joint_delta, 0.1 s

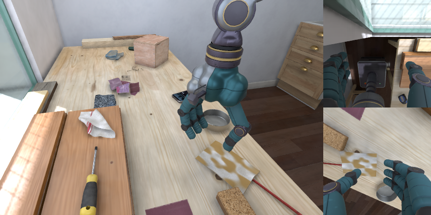R joints -48 -42 -123 121 -76 36 36, 56 -709 83, -1 1 -100, 51 -86 -2, 80, tips 0 -72 232, 37 36 235, 0 36 234, -37 36 234. L joints -35 52 -15 97 -10 42 123, 647 -92 237, 0 0 -100, 0 -100 0, 202, tips 0 120 232, 37 -117 234, 0 -117 234, -37 -117 234. Torso joints 172. Camera 317 -334 480, -22 -79 -58, -97 26 2

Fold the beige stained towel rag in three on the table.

R500499499498503495525501t500500500i500501500m500500500r500500500 L500500500499500501500500
